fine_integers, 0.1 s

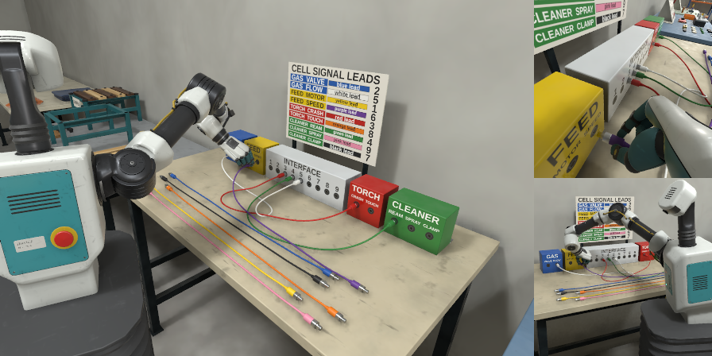R 456 -619 58, 21 -45 -87, -90 -43 0, 3, tips 16 34 124, 16 59 125, 6 45 63, -10 43 55, -22 42 51. Base. Camera -759 -181 587, 84 -36 -42, -39 -92 1
45613,-61869,5757,23607,-14952,6276,297,1615,3406,12422,1595,5892,12518,632,4513,6278,-998,4340,5543,-2213,4227,5085,0,0,0

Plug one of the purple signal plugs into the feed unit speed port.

45804,-62196,5735,22980,-15700,6084,0,1699,4514,12101,1755,4863,12160,628,4521,6280,-1006,4354,5503,-2177,4234,5105,8,-5,1
